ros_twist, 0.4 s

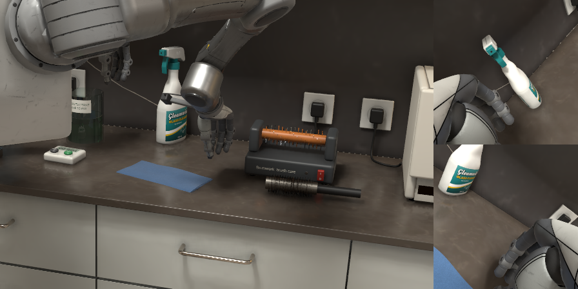R 604 218 982, 11 9 -99, 79 59 14, 11, tips 16 36 134, 24 63 135, 6 64 135, -11 71 131. L 472 487 1113, 0 0 -100, -88 -47 0, 35, tips 14 -25 134, 25 -76 135, 7 -76 135, -11 -77 132. Camera -291 -1160 1529, 52 79 -31, 84 -54 5

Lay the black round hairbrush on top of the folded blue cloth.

right_twist: {linear: {x: -0.001, y: -0.001, z: 0.000}, angular: {x: 0.00, y: 0.00, z: 0.00}}
right_gripper: {position: 0.000}
right_thumb: {thumb_x: 0.004, thumb_y: 0.012, thumb_z: 0.000}
right_index: {index_x: 0.000, index_y: -0.015, index_z: 0.001}
right_middle: {middle_x: 0.000, middle_y: -0.017, middle_z: 0.000}
right_ring: {ring_x: 0.000, ring_y: -0.016, ring_z: 0.001}
left_twist: {linear: {x: 0.000, y: -0.001, z: 0.000}, angular: {x: 0.00, y: 0.00, z: 0.00}}
left_gripper: {position: 0.035}
left_thumb: {thumb_x: 0.000, thumb_y: 0.000, thumb_z: 0.000}
left_index: {index_x: 0.000, index_y: 0.000, index_z: 0.000}
left_middle: {middle_x: 0.000, middle_y: 0.000, middle_z: 0.000}
left_ring: {ring_x: 0.000, ring_y: 0.000, ring_z: 0.000}
